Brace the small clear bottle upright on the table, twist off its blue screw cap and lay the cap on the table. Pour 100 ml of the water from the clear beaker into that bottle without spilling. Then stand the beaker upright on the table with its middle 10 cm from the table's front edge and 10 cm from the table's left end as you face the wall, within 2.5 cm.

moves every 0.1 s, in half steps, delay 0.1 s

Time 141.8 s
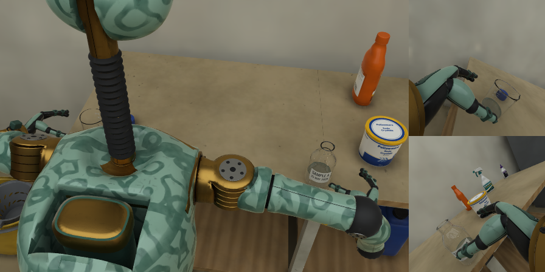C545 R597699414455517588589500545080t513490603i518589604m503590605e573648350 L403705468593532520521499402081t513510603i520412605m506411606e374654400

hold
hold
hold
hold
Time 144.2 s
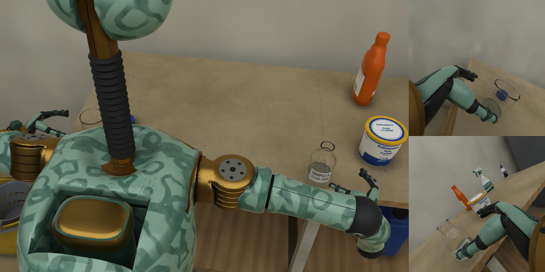C545 R597699414455517588589500545080t513490603i518589604m503590605e573648350 L403705468593532520521499402081t513510603i520412605m506411606e374654400

hold
hold
hold
hold
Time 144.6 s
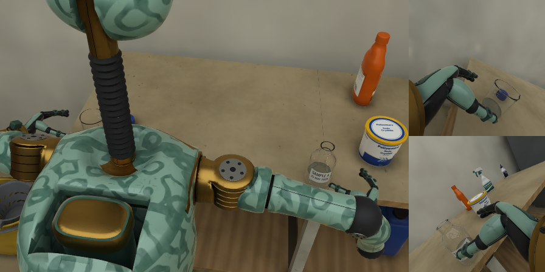C545 R597699414455517588589500545080t513490603i518589604m503590605e573648350 L403705468593532520521499402081t513510603i520412605m506411606e374654400

hold
hold
hold
hold
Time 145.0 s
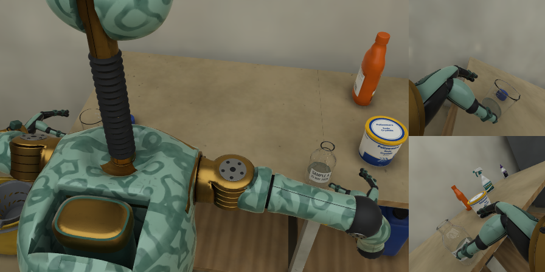C545 R597699414455517588589500545080t513490603i518589604m503590605e573648350 L403705468593532520521499402081t513510603i520412605m506411606e374654400

hold
hold
hold
hold
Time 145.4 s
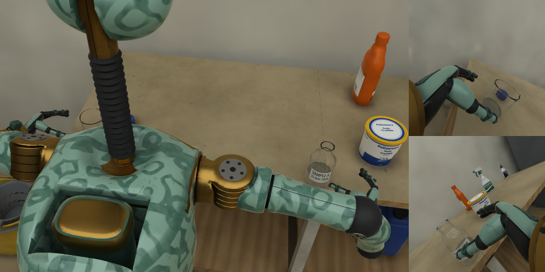C545 R597699414455517588589500545080t513490603i518589604m503590605e573648350 L403705468593532520521499402081t513510603i520412605m506411606e374654400

done
